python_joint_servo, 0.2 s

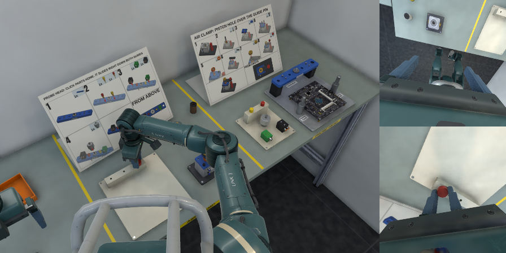R joints 81 33 -89 65 -95 84 -14, 580 -235 901, 0 0 -100, -73 69 0, 25. L joints 126 39 -89 108 -55 103 -107, 354 137 1202, 0 0 -100, 0 -100 0, 110. Torso joints 406. Base. Camera -74 -2 1860, 54 -37 -76, -57 -82 0
right.servo_j([1.422, 0.574, -1.547, 1.142, -1.656, 1.467, -0.241])
right.gripper.move(0.025)
left.servo_j([2.195, 0.685, -1.545, 1.884, -0.968, 1.805, -1.862])
left.gripper.move(0.110)
torso.move(0.406)
base.move(0.000, 0.000, 0.000)

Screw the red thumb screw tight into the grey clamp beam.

right.gripper.move(0.000)
